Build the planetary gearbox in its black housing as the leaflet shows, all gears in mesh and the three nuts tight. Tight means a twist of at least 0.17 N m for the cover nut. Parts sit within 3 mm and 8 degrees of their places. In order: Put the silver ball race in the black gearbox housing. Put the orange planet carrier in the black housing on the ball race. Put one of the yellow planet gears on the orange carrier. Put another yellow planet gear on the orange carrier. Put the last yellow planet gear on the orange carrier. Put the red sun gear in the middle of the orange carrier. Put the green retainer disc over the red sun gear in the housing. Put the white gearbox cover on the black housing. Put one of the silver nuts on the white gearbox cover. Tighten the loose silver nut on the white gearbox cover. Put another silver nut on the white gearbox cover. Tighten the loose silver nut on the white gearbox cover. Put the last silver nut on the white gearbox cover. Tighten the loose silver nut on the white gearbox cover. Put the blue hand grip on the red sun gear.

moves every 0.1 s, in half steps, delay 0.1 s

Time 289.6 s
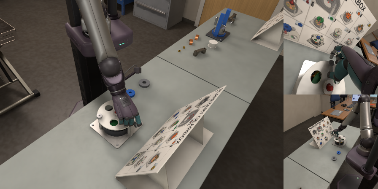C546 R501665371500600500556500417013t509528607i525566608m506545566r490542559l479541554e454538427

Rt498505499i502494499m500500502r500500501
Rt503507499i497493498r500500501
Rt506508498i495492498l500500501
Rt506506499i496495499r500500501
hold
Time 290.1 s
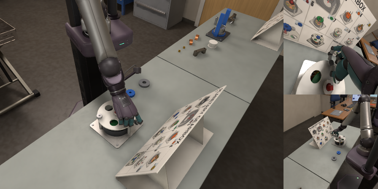C546 R501665371500600500556500417004t506533607i528558608m506545568r490542561l479541555e454538427

Rt506505498i496497498
Rt507505497m500500501
Rt508505497i495497497
Rt508504496i495496497
Rt508505496i495495497
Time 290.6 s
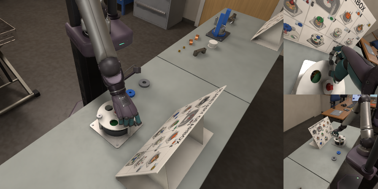C546 R501665371500600500556500417007t510532608i523562609m506545569r490542561l478541556e454538427

Rt507505496i496494497
hold
Rt502499499i499500500
Rt501498499i500504500
Rt500497499
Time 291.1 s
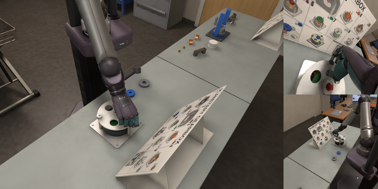C546 R501665371500600500556500417010t517529607i518563609m506545569r490542561l478541556e454538427

Rt497499499i504503499
Rt492500500i508500500
Rt488502500i511497500
Rt489503500i509496500
Rt495505499i504495499
